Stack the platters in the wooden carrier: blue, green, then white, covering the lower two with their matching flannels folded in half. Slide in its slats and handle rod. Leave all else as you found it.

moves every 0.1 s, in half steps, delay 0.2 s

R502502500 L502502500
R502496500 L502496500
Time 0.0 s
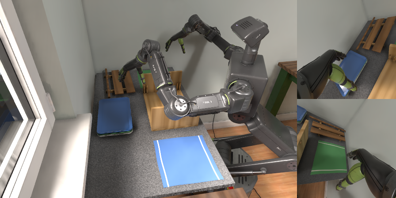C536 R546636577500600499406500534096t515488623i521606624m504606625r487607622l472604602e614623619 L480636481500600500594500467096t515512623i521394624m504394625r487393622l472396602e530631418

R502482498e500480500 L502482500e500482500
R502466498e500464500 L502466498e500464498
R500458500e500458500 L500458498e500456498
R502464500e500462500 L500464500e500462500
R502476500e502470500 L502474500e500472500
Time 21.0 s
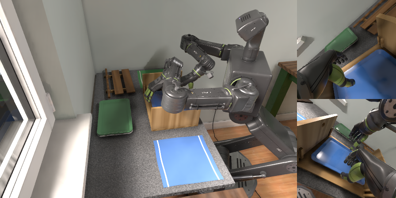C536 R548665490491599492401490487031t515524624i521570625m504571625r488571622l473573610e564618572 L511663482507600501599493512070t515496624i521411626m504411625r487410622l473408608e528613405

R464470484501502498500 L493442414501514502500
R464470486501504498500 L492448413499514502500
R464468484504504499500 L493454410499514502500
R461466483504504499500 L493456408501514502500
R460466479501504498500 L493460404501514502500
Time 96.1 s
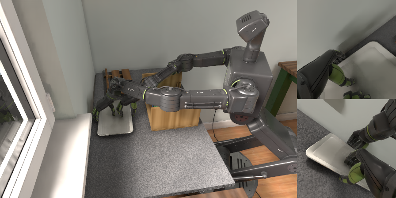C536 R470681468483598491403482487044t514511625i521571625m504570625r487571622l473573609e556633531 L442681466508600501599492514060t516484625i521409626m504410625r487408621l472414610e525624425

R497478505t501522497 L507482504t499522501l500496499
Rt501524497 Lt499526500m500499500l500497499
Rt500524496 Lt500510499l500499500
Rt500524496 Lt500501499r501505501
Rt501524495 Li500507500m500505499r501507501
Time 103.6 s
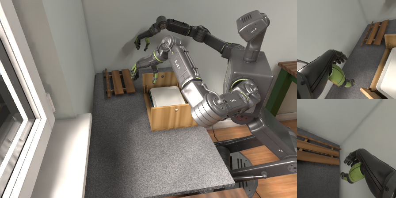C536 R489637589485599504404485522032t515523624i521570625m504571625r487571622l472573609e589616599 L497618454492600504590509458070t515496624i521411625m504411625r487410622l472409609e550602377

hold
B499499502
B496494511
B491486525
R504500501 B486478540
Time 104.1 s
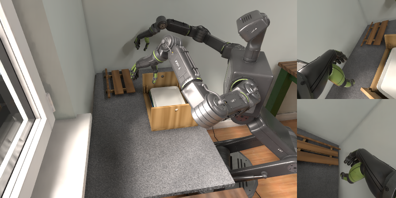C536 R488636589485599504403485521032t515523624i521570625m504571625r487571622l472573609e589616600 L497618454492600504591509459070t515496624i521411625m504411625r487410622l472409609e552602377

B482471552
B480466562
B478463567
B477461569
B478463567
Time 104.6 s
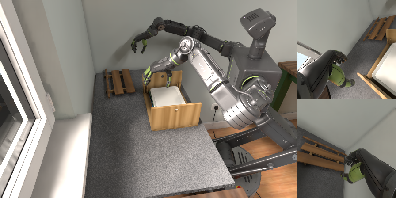C536 R482636570484599501401484500032t515523624i521570625m504571625r487571622l472573609e578616602 L520618441491600502597509479070t515496624i521411625m504411625r487410622l472409609e588602377

B481466561
B484472550
B487480537
B492488523
hold
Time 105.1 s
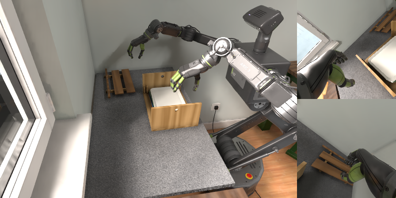C536 R480636552485599497403484479032t515523624i521570625m504571625r487571622l472573609e567616603 L544617433491600500600509500070t515496624i521411625m504411625r487410622l472409609e624602385

hold
hold
hold
hold
R494520515 L494500515
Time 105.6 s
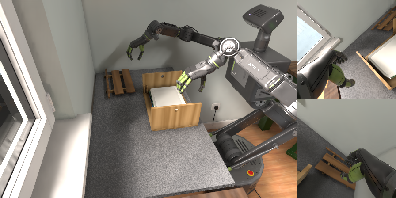C536 R480636550485599497404485478032t515523624i521570625m504571625r487571622l472573609e566616603 L545618432491600500600509502070t515496624i521411625m504411625r487410622l472409609e626602385

R481542530 L483502530
R471562544 L473502544
R466576553 L466502553
R463582557 L465502557
R461582557 L465500559
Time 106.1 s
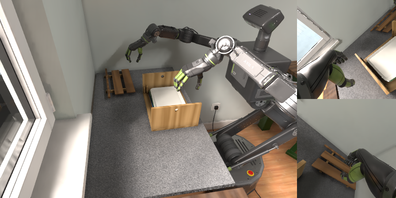C536 R474649559485599497404485478032t515523624i521570625m504571625r487571622l472573609e567623605 L540618441491600500600509502070t515496624i521411625m504411625r487410622l472409609e618599390

R463580555 L465500557e458476540
R466574552 L468502552
R476558541 L478500541
R484540528498500502500 L486500528
R492518513 L494500513
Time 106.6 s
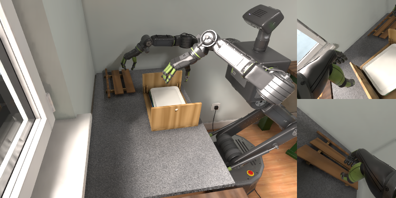C536 R465668573485599497404485478032t515523624i521570625m504571625r487571622l472573609e566632603 L531618455492600500600508502070t515496624i521411625m504411625r487410622l472409609e607594400

R499504504
hold
hold
hold
hold
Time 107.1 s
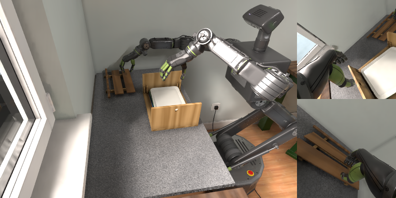C536 R463672575485599496404484478032t515523624i521570625m504571625r487571622l472573609e566633603 L529618457491600500600509502070t515496624i521411625m504411625r487410622l472409609e606593402

R503500496 L502502498
L503502496
R500500498
hold
hold
hold
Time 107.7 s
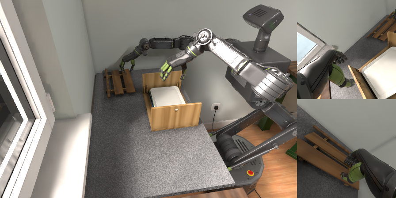C536 R463672575485599496404484478032t515523624i521570625m504571625r487571622l472573609e566633602 L529618457491600500600509502070t515496624i521411625m504411625r487410622l472409609e606594401

R498520500t500488500i500512500m500512500r500511500l500512500
R496538497t500484500i500517500m500516500r500516500l500516500e497508493
R496540497r500512500
R496528501r500507499
R500526500
R502526500
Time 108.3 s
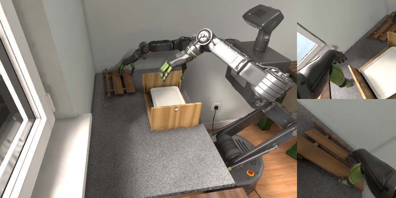C536 R462680575485599496404484478064t515508624i521586625m504586625r487586622l472589609e565635601 L529618457491600500600509502070t515496624i521411625m504411625r487410622l472409609e606594401

R502524500
R500522500
R502514498
hold
Rt501500500
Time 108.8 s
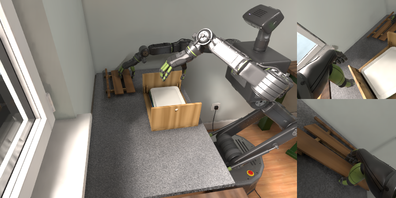C536 R462684575485599496404484478064t514507624i521587625m504587625r487587621l472589609e565638600 L529618457491600500600509502070t515496624i521411625m504411625r487410622l472409609e606594401

hold
Rt501499500
R500506500
R500508500t502499500
R502510498
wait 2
R506504501499502506500t502506501i500493500m500494500r500494500l500493500
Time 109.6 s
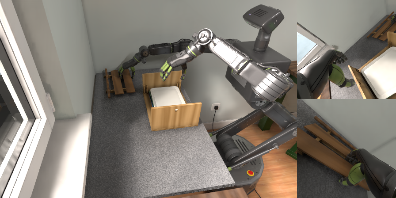C536 R462685575485599496404484478064t514508624i521587625m504587625r487587621l472589609e565638600 L529618457491600500600509502070t515496624i521411625m504411625r487410622l472409609e606594401

R512500502499502510500t501513500i500487500m500488500r500488500l500487500
R512500502498500512500t501512500i500488500m500488500r500488500l500489500
R508498501496500512500t501504500i500499500m500500499r500495500l500497500
R506490501497500510500t501515498i500495499m500500499
R502480500t502527493i500488497m500497498
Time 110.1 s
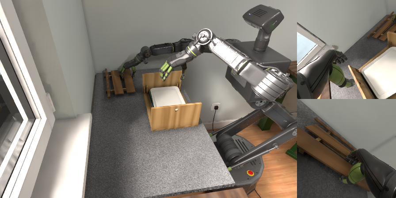C536 R463684575478598496405478479044t515517624i521576625m504576625r487575621l472577609e568639606 L529618457491600500600509502070t515496624i521411625m504411625r487410622l472409609e606594401

R500484500499500504500t503531491i500484497m500493499
Rt502523492i500487498m500492499r500499500l500499500
Rt500507498i500490498m500491499r500490500l500490500
Rt498495503i500493499m500494500r500489500l500489500
R504504501i499490499m500496501r500491500l500491500
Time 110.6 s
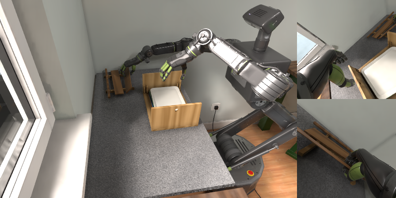C536 R463681575474596494406473479008t517544618i521567624m504568623r487573622l472575609e569639607 L529618457491600500600509502070t515496624i521411625m504411625r487410622l472409609e606594401

R504496501t501510496i499487496m500495499
R502490500t502520491i499487496m500495498
R500486500t503523489i500486496m500493498r500497500l500497500
R500486500t502518492i500486496m500494499r500496500l500496500
R502488500i500483494m500492498r500496500
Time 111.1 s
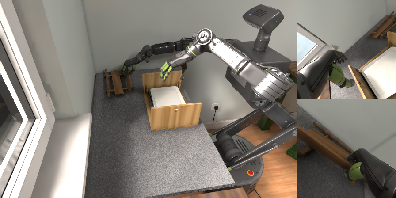C536 R463680575475597494406474479003t516544619i520561623m504563623r487564622l472566609e569638607 L529618457491600500600509502070t515496624i521411625m504411625r487410622l472409609e606594401

R502490500t502517492i499480492m501491497r500496500l501496500
R502490498t502519491r501495498
R502492498r501495498l500498500
R500492500i500480493m500492498r501497499l500498500
R500494500t501520490i500480492r500499500l500498500
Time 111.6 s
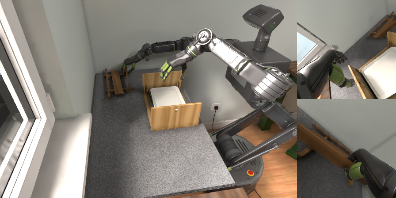C536 R463677575475597494406474479001t517544620i520561624m505560623r488558621l473560610e569637608 L529618457491600500600509502070t515496624i521411625m504411625r487410622l472409609e606594401

R502494500
R502490498t501522489i500479491m500492497l500498500
R502484500
R502484500
R504490501t500523488l501497499
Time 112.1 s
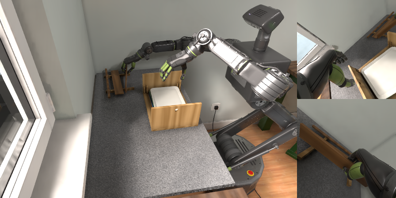C536 R463675575474597494406474479001t518543621i523560625m504559624r488558621l472558610e569636607 L529618457491600500600509502070t515496624i521411625m504411625r487410622l472409609e606594401

hold
hold
hold
R505478491496500497500 Lt500487500i500512500m500512500r500511500l500513501
R511456479495500495500
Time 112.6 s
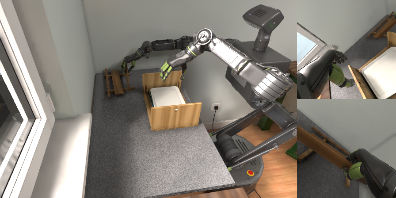C536 R463673575474597494406474479002t517542621i525559625m504558624r488558621l473557609e569635608 L529618457491600500600509502070t515496624i521411625m504411625r487410622l472409609e606594401

R517440468493502495500e496470499 Lt500494500i500506500m500507500r500507499l500506500
R520434463491502493500e496464497 Lt501491499i500503499m500502499r500505500l500501499
R523430455491500495500 Lt500498500i500503500m500502500r500503500
R527434443493500495500 Lt501492499i500506499m500504499
R531440430494498497500t501525488i495479491m501492496l502498499 Lt501480496i500513498m501508499
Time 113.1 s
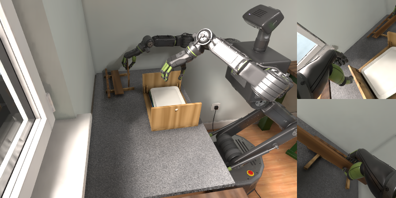C536 R467657566479597488404477482002t517542621i525559625m504558624r488558621l473557609e568628607 L529618457491600500600509502044t515481624i521423625m504422625r487422622l473421609e606594401

R533442416 Lt500502500i500499500m500500501
R537446413496498499500 L504502501500498500500m500498501
R543450415496496499500r500497499l500501500 L508502503t499512502
R552458423498496498500e496476487 L513502508
R563468431500496498500e501476496 L517504511498498498500
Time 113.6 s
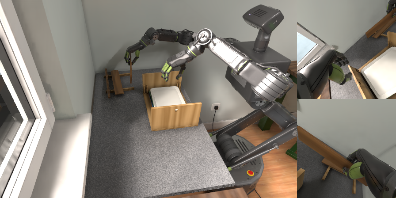C536 R475643546481597484404478481001t517542622i521559625m504558624r488558621l474556609e566622603 L529618457491600500600509502041t515480624i521425625m504424625r487423622l473421609e606593401

R576480439500494500500l499500500 L524506518498496498500
R587488446498494500500 L531506523500496498500
R596498456498494500500 L537510526501494496500
R601504459500492500500 L540510530501494496500
R605506461502492498500 L542510533501494496500
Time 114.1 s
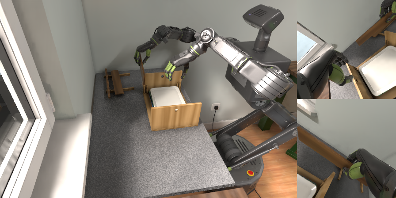C536 R498636528482597482406478476002t517542622i521559625m504558624r487557621l473557609e567619605 L536619462494600500600506506044t515483624i521424625m504424625r487423622l473421609e606592403

R607506461500492498500e507488507 L542510533501492496500
R605506461500492498500 L540512530501492494500
R605508461500492498500 L540512530501494494500e498482516
R601508461500492498500 L538510530501496496500
R590506465502494498500 L535510525499494496500
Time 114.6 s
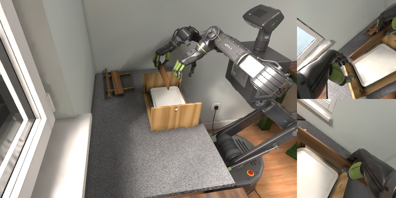C536 R524637518483597481407478470002t517542622i521559625m504558624r487557621l473557609e568617606 L546622471498600500599502512044t515483624i521424625m504424625r487423622l473421609e605588406

R563512471 L524514518
R538520475502498500500 L515518510500498498500
R520526477 L506522503
R509526479500498498500 L502522500
R502516488t501524488i498478490r501499500 L502514500
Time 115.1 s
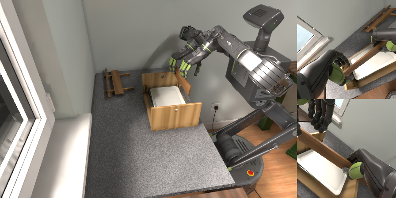C536 R542641509483597482408478467002t517542622i521559625m504558624r487557621l473557609e565616600 L553626476500600500599500516044t515483624i521424625m504424625r487423622l473421609e603587408

R501506496
hold
Rt502528486i490481490r500497499l501498499
hold
hold
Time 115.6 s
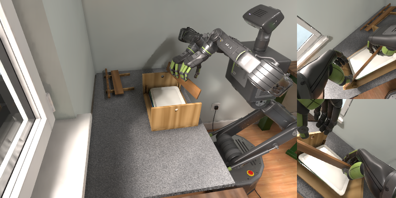C536 R542643508484597482408479466002t516538623i529554624m505557624r488559622l473559609e564617599 L553627476500600500599500516044t515483624i521424625m504424625r487423622l473421609e603587408

Rt505529485l501500500 L500502500
R500502502 L500502502
hold
Rt506529485l499500500
R502500500
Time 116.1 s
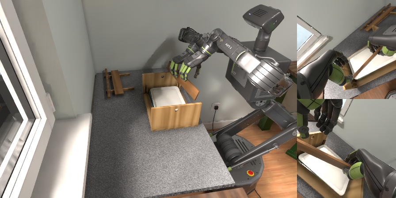C536 R542643508484597482408479466002t514539623i525555624m504557623r488558621l474558609e564617599 L552627476500600500599500516044t515483624i521424625m504424625r487423622l473421609e603587408

hold
L504506501502498498500t500494500i500504500m500505500r500505500l500506500
Rt507530485 L512516502507494495500
L518524505510492489500i500504500m500505500r500505500l500505500
L519526505512490488500t500499500i500499500m500501500r500503500
Rt508530484l499500500 L516530504512490490500t500492499i500504500m500502500
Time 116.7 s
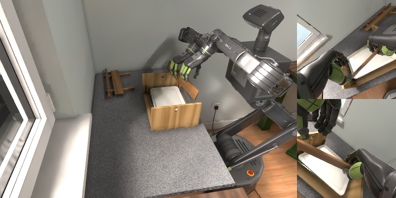C536 R542643508484597482408479466002t515539623i525555624m504557623r488558621l473559609e564617599 L554630476503600503598496518035t515478624i521427625m504428625r487427622l473426609e603589407

L510534503507494493500t500499500i500502500m500501500
L502536502505496497500t500493499i500504500m500503500
L494536499502498498500t500503500i500500501m500499500e496510497
L492528497m500499500
L498512500t500504501m500499500
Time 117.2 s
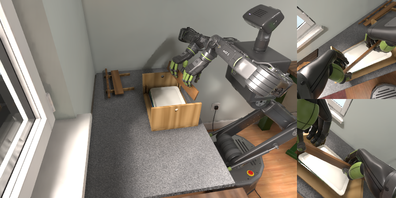C536 R542643508484597482408479466002t515539623i525555624m504557623r488558621l473559609e564617599 L556638478510599511596488524026t515472624i521431625m504431625r487429622l473427609e601593406

L502504500
Rt508530483l500499500 Li500500499
hold
Lt500494500i500507500m500505500r500505500l500505500
L500502500i500504500
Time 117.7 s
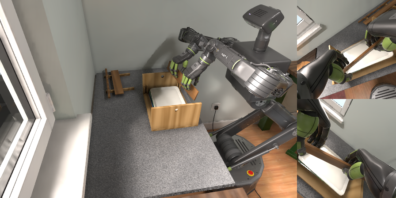C536 R542643508484597482408479466002t516539623i525556624m505557623r488558621l472558609e564617599 L556641478510599511596488524031t515476625i521430625m504430625r487429622l473427609e601593406

Lt500494500i500505500m500505500r500506500l500505500
Lt500495500i500500499m500505500r500506500l500505500
Lt500496500m500505500r500506500l500505500
Lt500495500i500499500m500505500r500506500l500505500
Rt509530484m500494497l501499500 Lt500495500i500499501m500500499r500506500l500505500
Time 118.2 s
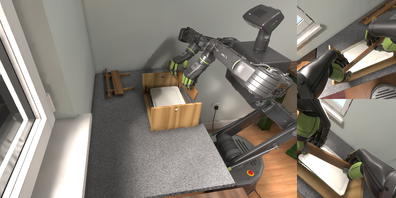C536 R542643508484597482408479466002t516539622i525556624m505557623r488558621l472558609e564617599 L555641478510599511596488524018t515468625i521434625m504437626r487438622l473435609e601593406

Lt500495500i500499501r500506500l500504500
Lt500495500i500499500r500506500l500504500
Lt500495500r500500499l500504500
Lt500498500i500502500r500497499
R502500500500502500500 Lt501487495i500509498m500503499l500497500
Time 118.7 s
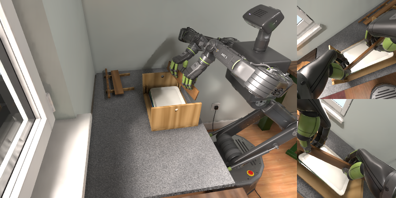C536 R542643508484597482409479466002t516539622i525556624m504557623r488558622l473559609e564617599 L555641478510599511596488524012t515461625i521433626m504438625r487444623l473442609e601593406

L502502500t503475488i499516496m500506498
Lt504467481i499520493m501510496r501506498l500498500
R500502500 Lt504469483m501510496
L502502500t504471484r501507497
L502504500
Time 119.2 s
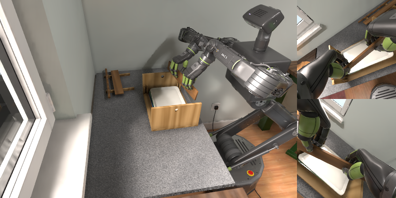C536 R542643508484597482408479466002t516539622i525556624m504557623r488558621l473559609e564617599 L556641478510599511596488524003t516456623i521437625m504439624r487441622l473440609e601593406

Lt503470483r501506498
Lr501505498
R502500500500502502500 L500502500
hold
L500504500
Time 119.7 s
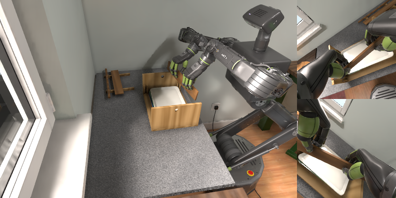C536 R542643508484597482408479466002t516539622i525556624m504557623r488558622l473559609e564617599 L555641478510599511596488524003t516456623i521437625m504439624r488442621l473441609e601593406

hold
hold
L502502500
hold
Rt509530483l500497499
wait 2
R500500500500500500500t505516493i496489495m500497498r500498500l500499500
R499500504500498500500t499500500i500499500m500499500r500499500l500500501
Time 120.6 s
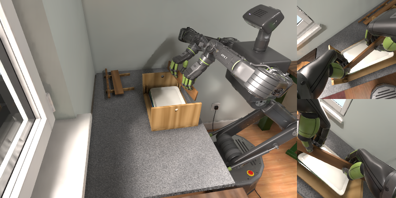C536 R542643508484597483408478466002t517540622i525556624m504557623r488558622l473559609e564617599 L555641477510599511596488524003t516456623i521438625m504439624r488442622l473441609e601594406

R496496514504494501500t500498500i501502500m500502500r500502500l500502500 L500502500498500500500
R492494525508490501500t500496500i502504500m500504500r500504500l501503500 L498500500498502502500
R489492533510486500500t499489500i501510500m500510500r500512500l500511500e520492531 L496498497495502503500t503472484m500510496
R489492531510484498500t499484501i499516500m500515501l499515500e520490529 L496496497495502503500
R492490525511484496500i496516500m500510502r500510500 L496496499495504505500
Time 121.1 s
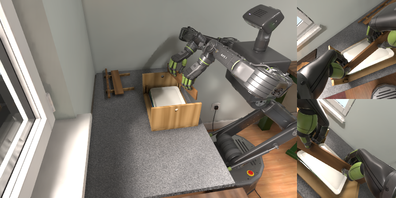C536 R540642513485598486411481458014t516533623i526562625m504562624r488563622l474564610e567616604 L555641477509599509597489523002t516455623i521437625m504439625r488442621l473441609e601593406

R493490519511484494500t499493501i496508500m500505501 L494496497495504507500
R494488515511484492500i496500501 L494496497495504507500t502474485i500520492
R496488514511484492500i498497500 L494496497493506505500
R496490512509486491500i499497500 L494496497493506505500
R497492510509488491500 L494496497495504505500
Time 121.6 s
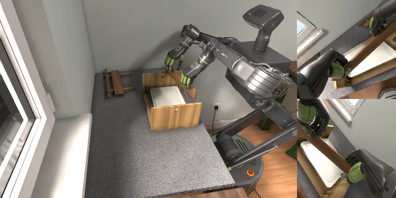C536 R538638519494600496419492442038t515520624i521574625m504573625r488573622l473576610e569614607 L552640476504600503598496518002t517455622i522437625m504440625r488443621l473441609e601593407

R497494506507492493500 L496496499497504506500
L498498500497502504500
R502500500501500496500
R500500500501502496500 L500500500500500502500t501474486i498519492
R500500500i500499500
